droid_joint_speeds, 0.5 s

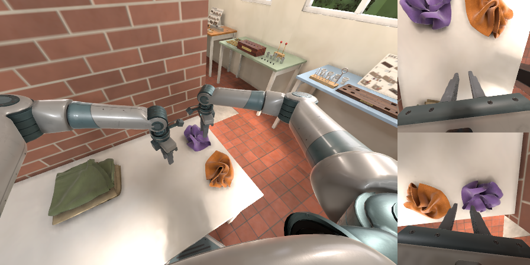R joints 72 35 -85 91 73 -83 -34, 656 -192 970, 6 1 -100, 100 1 6, 40. L joints 88 19 -107 108 82 -74 28, 519 24 992, 0 0 -100, -89 -46 0, 30. Torso joints 860. Base. Head -15 48. Camera 133 -21 1583, 64 -17 -75, -26 -97 0

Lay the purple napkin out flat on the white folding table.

[-0.02, -0.07, 0.02, -0.13, -0.04, 0.03, 0.04, 0.69, 0.00, 0.00, 0.00, 0.00, 0.00, 0.00, 0.00, 0.77, 0.000, 0.000, 0.000, 0.000, 0.00, 0.00]
